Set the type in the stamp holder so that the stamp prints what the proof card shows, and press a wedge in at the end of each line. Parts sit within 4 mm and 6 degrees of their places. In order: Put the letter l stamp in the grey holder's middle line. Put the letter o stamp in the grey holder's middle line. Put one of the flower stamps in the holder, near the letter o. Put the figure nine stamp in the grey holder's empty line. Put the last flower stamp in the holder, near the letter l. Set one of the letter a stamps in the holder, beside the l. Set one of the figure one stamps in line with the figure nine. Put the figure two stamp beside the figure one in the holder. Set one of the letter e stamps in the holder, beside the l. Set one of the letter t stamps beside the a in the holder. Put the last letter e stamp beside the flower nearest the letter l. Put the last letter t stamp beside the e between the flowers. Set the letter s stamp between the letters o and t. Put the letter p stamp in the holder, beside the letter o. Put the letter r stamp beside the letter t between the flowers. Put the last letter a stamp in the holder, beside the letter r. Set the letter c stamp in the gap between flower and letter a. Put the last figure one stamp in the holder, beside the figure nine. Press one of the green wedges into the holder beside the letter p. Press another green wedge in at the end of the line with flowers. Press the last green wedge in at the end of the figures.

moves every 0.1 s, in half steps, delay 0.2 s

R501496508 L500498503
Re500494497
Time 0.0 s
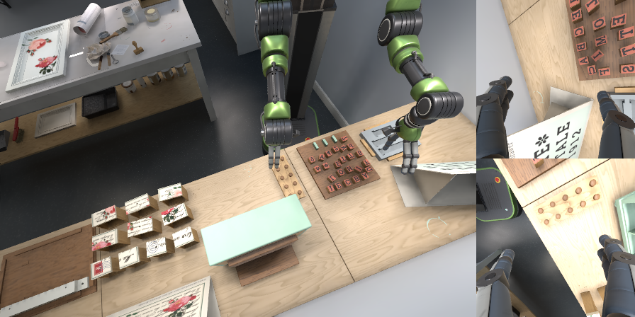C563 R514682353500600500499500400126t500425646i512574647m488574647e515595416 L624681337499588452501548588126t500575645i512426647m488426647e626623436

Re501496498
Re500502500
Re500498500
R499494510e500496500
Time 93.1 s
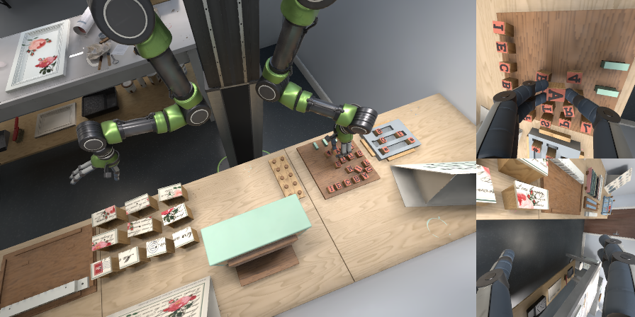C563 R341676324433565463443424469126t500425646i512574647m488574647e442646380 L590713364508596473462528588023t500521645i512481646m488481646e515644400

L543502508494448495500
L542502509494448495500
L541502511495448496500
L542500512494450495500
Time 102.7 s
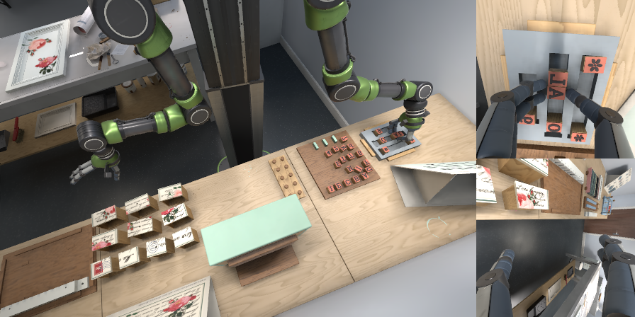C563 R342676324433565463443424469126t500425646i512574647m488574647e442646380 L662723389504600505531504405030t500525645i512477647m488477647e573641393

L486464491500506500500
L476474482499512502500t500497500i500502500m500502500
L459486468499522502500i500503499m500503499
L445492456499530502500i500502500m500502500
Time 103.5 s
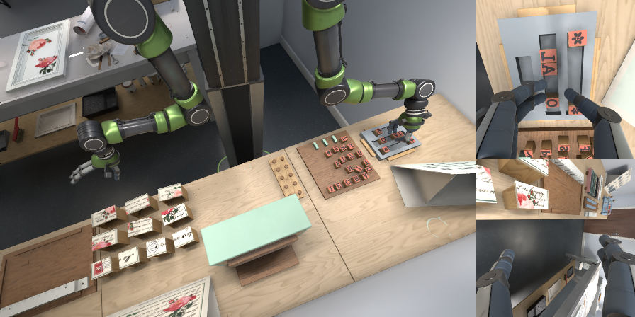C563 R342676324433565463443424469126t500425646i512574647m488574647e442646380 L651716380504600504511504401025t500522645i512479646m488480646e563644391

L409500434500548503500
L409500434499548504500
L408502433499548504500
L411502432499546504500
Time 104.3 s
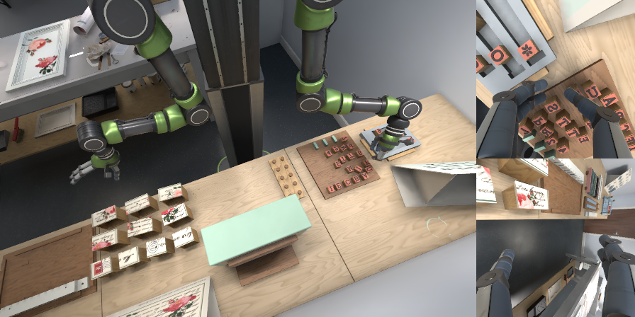C563 R341676324433565463443424469126t500425646i512574647m488574647e442646380 L625716359503600503463504407026t500522646i512479647m488479647e545647388

L435504453500534503500
L450508463499526502500
L468508476499518502500
L483508489
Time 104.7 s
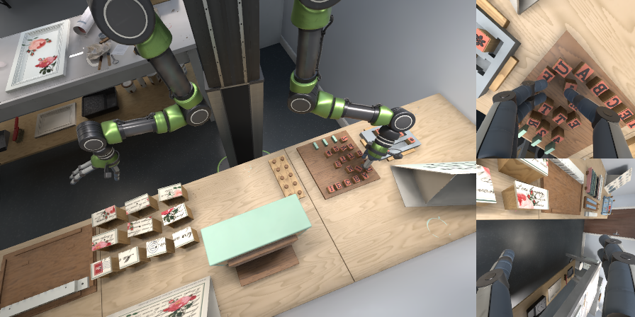C563 R341676324433565463443424469126t500425646i512574647m488574647e442646380 L613716350503600504443505418026t500522646i512479647m488479647e540648388

L494504495
hold
hold
hold
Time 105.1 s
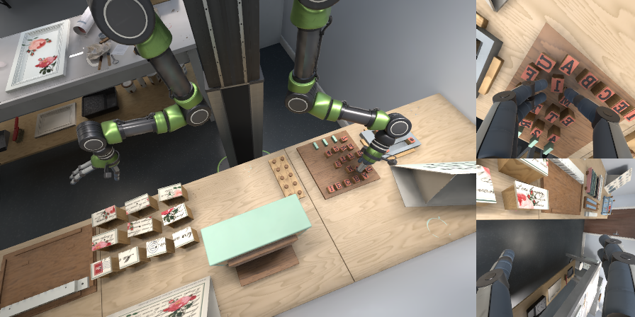C563 R341676324433565463443424469126t500425646i512574647m488574647e442646380 L610718348503600503438504421026t500522646i512479647m488479647e540648388

L500506500502500501500
L498514499503500500500
L500522497
L500526500
L500524500501500498500
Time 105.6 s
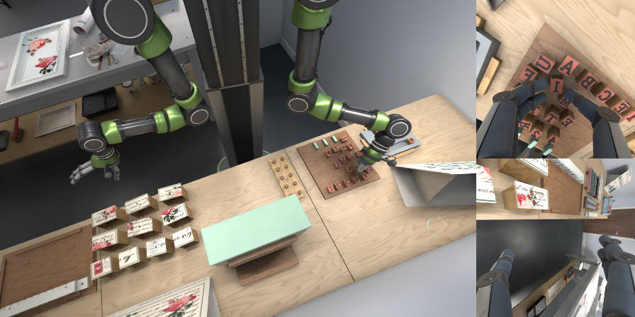C563 R341676324433565463443424469126t500425646i512574647m488574647e442646380 L610719347502600504438504421026t500522646i512479647m488479647e540648388

L499520502
hold
L499506502
hold
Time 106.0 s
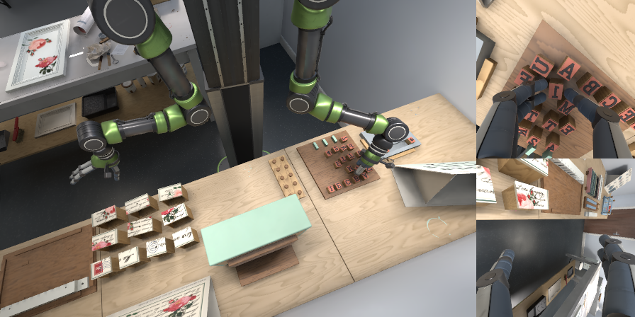C563 R341676324433565463443424469126t500425646i512574647m488574647e442646380 L610723347503600505438505421026t500522646i512479647m488479647e541648388

hold
hold
Lt500494500i500506500m500506500
hold
Lt500494500i500506500m500506500
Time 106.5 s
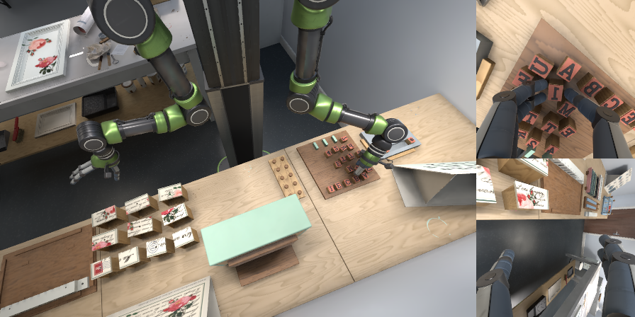C563 R341676324433565463443424469126t500425646i512574647m488574647e442646380 L610723347503600505438506421021t500519646i512482647m488481647e541648388

Lt500497499i500502499m500502499
Lt500494497i500504498m500504498
Lt500491496i500507497m500507497
Lt500490496i500508497m500508497
hold
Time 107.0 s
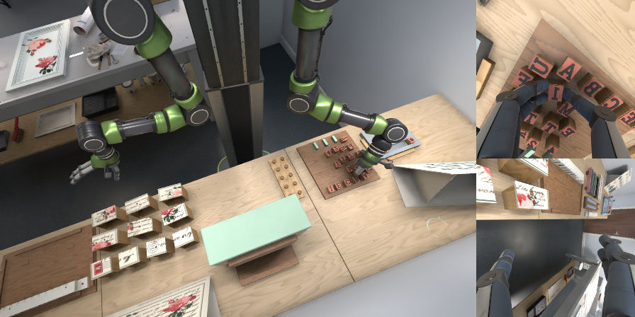C563 R341676324433565463443424469126t500425646i512574647m488574647e442646380 L610723347503600505438506421017t500517645i512483647m488483647e541648388

Lt500491497
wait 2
L499488502
L499478502
L499462502
L500454503
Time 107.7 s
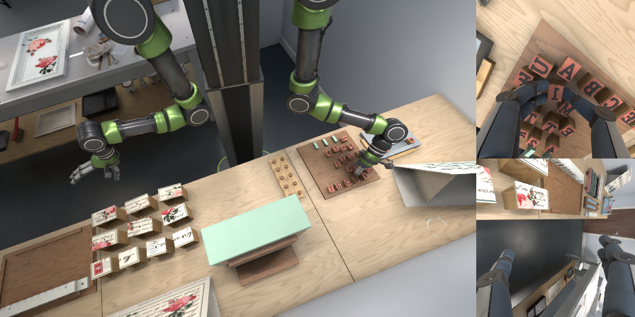C563 R341676324433565463443424469126t500425646i512574647m488574647e442646380 L610722347503600505438506421017t500517645i512483647m488483647e541648388

L503454505
L509460511500502500500
L523474525500508500500
L541486545504514498500
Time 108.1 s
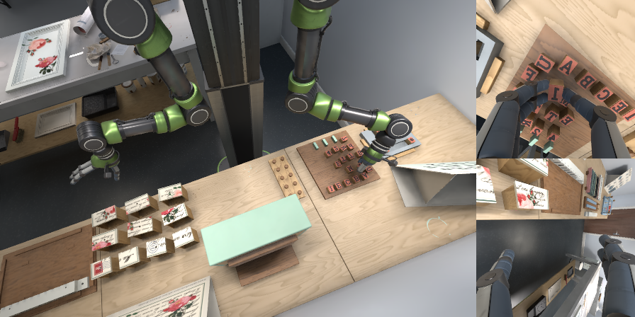C563 R341676324433565463443424469126t500425646i512574647m488574647e442646380 L611715348503600504438506422017t500517645i512483647m488483647e540648388

L561494567508520494500
L575496587512526489500
L588496600516530484500
L593496610518534481500
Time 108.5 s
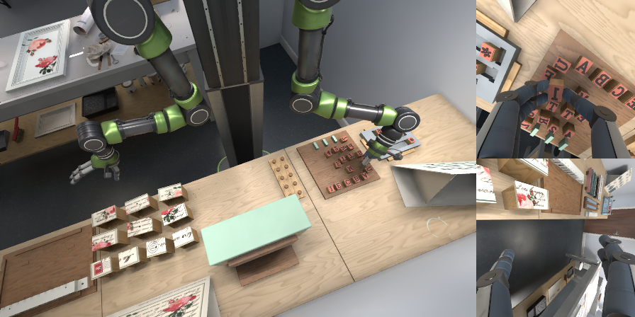C563 R341676324433565463443424469126t500425646i512574647m488574647e442646380 L619714356507600507431510428017t500517645i512483647m488483647e545647387

L595498614517534480500
L593498616515534482500
L595500617513534485500
L598500619510534488500
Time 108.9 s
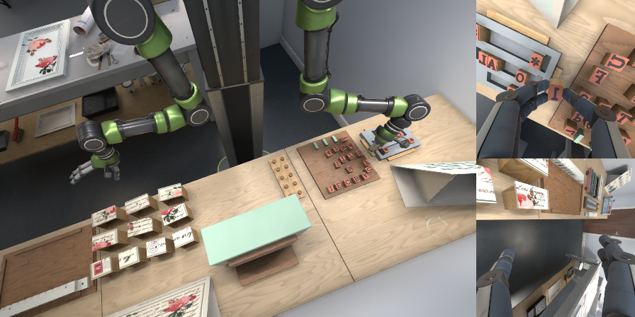C563 R341676324433565463443424469126t500425646i512574647m488574647e442646380 L636713376520597513420524445017t500517645i512483647m488483647e553646387

L597502618506534492500
L590500610501532498500
L568500581494524513500
L543498552490514528500
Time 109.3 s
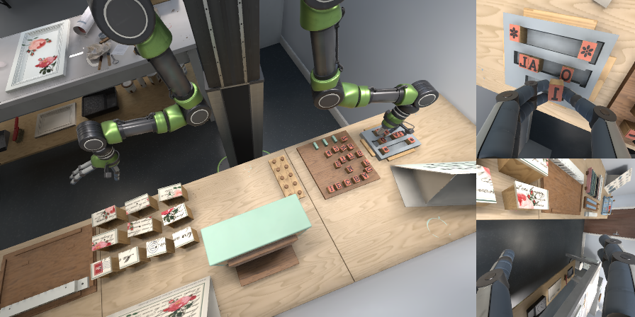C563 R341676324433565463443424469126t500425646i512574647m488574647e442646380 L650714392525596512413528459017t500517645i512483647m488483647e566643390

L522502524487508534500
L511508512490504531500
L506516505492502522500
L502522501494500513500
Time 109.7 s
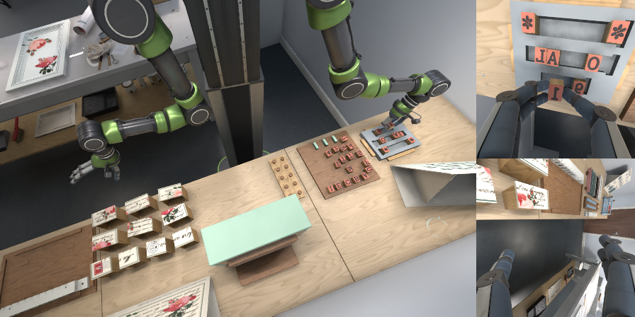C563 R342676324433564463443424469126t500425646i512574647m488574647e442646380 L655715399511599505407512464017t500517645i512483647m488483647e582636394

L500522500496500507500
L497518500
L499510502
hold
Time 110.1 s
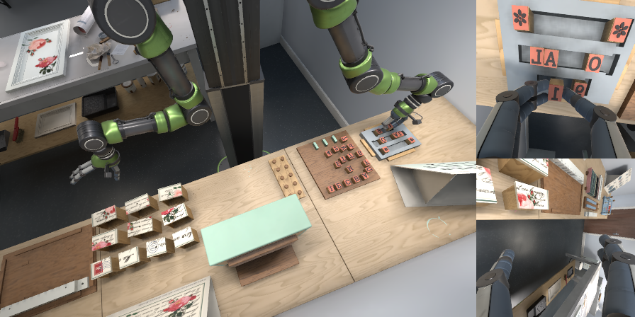C563 R342676324433565463443424469126t500425646i512574647m488574647e442646380 L656718399505600502407505464017t500517645i512483647m488483647e589632395

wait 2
L499498502501500498500
L499502502504500498500
L498506499508500499500
L498508499512500502500
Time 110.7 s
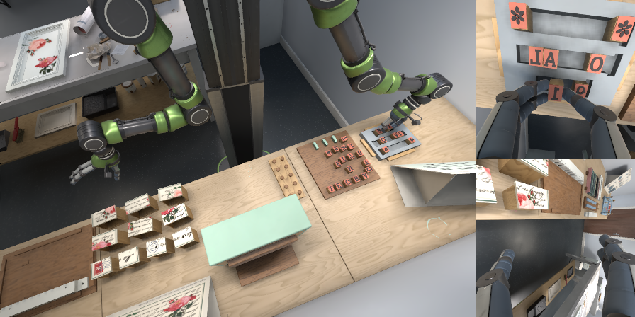C563 R342676324433565463443424469126t500425646i512574647m488574647e442646380 L656719399505600503407506464017t500517645i512483647m488483647e589632395

L498506496513500503500
L500504497510500503500
L500504497
hold
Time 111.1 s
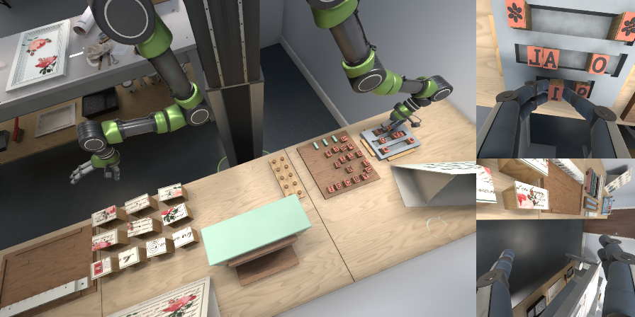C563 R342676324433565463443424469126t500425646i512574647m488574647e442646380 L656721399504600508407507465017t500517645i512483647m488483647e591631393

hold
L498500499
L498502499
L497502500496500499500
